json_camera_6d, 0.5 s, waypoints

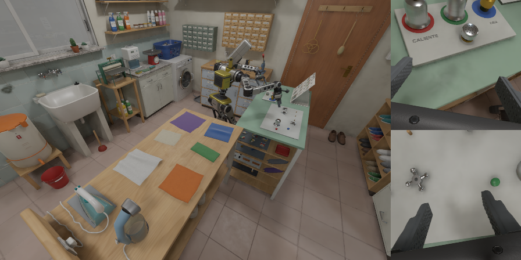R 836 -253 1612, 35 84 42, -49 54 -68, 66. L 867 -598 2104, 33 93 -15, -90 27 -34, 110. Base. Camera 1797, 1 -78 -63
{"right": {"position": [0.836, -0.253, 1.612], "rotation": [0.798, -0.033, -0.602, -0.491, 0.543, -0.681], "gripper": 0.066}, "left": {"position": [0.867, -0.598, 2.104], "rotation": [0.278, -0.250, -0.928, -0.901, 0.268, -0.342], "gripper": 0.110}, "base": [0.000, 0.000, 0.000]}

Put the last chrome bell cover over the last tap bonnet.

{"right": {"position": [0.790, -0.154, 1.521], "rotation": [0.797, -0.034, -0.603, -0.493, 0.541, -0.681], "gripper": 0.066}, "left": {"position": [0.867, -0.598, 2.104], "rotation": [0.278, -0.250, -0.928, -0.900, 0.269, -0.342], "gripper": 0.110}, "base": [0.000, 0.000, 0.000]}
